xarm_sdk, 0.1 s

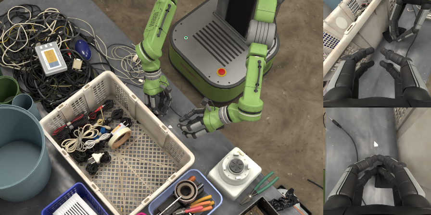R 625 229 32, 23 51 -83, 97 -4 24, 0, tips 18 -4 147, 18 6 148, -18 9 149, -18 -7 148. L 617 350 92, 65 -52 -55, -76 -51 -41, 12, tips 18 14 147, 18 -14 147, -18 -14 146, -18 14 147. Camera 1145 805 1795, -28 -30 -91, -75 66 1
right.set_servo_cartesian([624.8, 228.7, 31.6, 164.0, -30.6, 95.8])
right.set_gripper_position(0)
right.move_thumb(18.3, -4.4, 147.3)
right.move_index(18.4, 5.8, 148.2)
right.move_middle(-18.4, 9.0, 148.6)
right.move_ring(-18.4, -6.5, 148.4)
left.set_servo_cartesian([617.4, 349.6, 92.1, -143.5, -46.9, -84.2])
left.set_gripper_position(79)
left.move_thumb(18.3, 13.5, 146.8)
left.move_index(18.4, -14.1, 146.8)
left.move_middle(-18.4, -14.1, 146.5)
left.move_ring(-18.4, 14.3, 146.9)

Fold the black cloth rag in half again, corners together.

right.set_servo_cartesian([623.1, 223.5, 42.2, 157.4, -34.2, 99.1])
right.move_thumb(18.3, 9.8, 140.5)
right.move_index(18.4, -16.2, 137.1)
right.move_middle(-18.4, -15.0, 136.7)
right.move_ring(-18.4, 17.1, 136.5)
left.set_servo_cartesian([619.6, 342.3, 91.2, -143.4, -46.9, -84.3])
left.set_gripper_position(76)
left.move_thumb(18.3, 14.0, 146.9)
left.move_index(18.4, -14.0, 146.8)
left.move_middle(-18.4, -14.1, 146.1)
left.move_ring(-18.4, 14.2, 146.9)
